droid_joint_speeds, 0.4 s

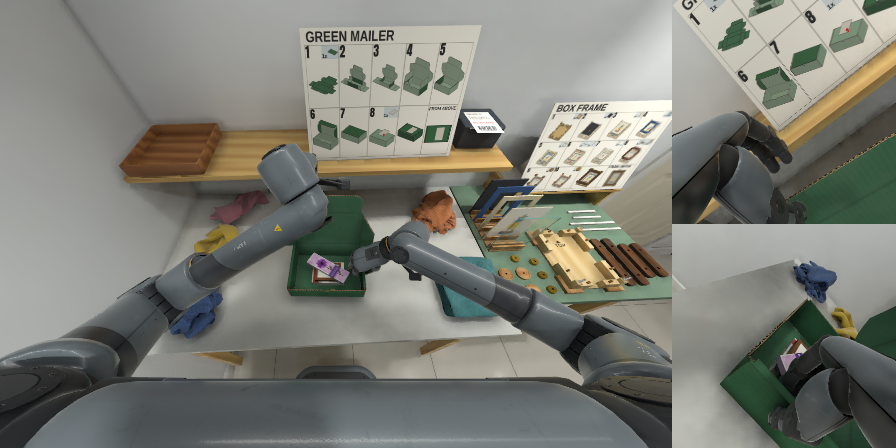R joints 17 48 -48 114 67 -55 -53, 429 -85 58, 14 2 -99, -12 99 0, 5, tips 17 35 123, 24 57 125, 6 56 124, -13 53 121. L joints 31 29 -43 127 2 -99 60, 536 64 321, 21 1 -98, -98 -5 -21, 42, tips 17 -17 123, 26 -76 125, 6 -76 125, -15 -77 121. Torso joints 768. Base. Head 0 53. Camera 125 -1 714, 60 0 -80, 0 -100 0

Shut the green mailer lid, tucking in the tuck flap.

[0.00, 0.00, 0.00, 0.00, 0.00, 0.00, 0.00, 1.00, 0.000, 0.000, 0.000, 0.000, 0.000, 0.000, 0.000, 0.000, 0.000, 0.000, 0.000, 0.000, -0.10, 0.04, -0.07, -0.04, -0.08, 0.19, 0.02, 0.60, 0.000, -0.008, 0.000, 0.000, 0.006, 0.000, 0.000, 0.006, 0.001, 0.001, 0.008, 0.000, 0.000, 0.000, 0.000, 0.000, 0.00, 0.00]
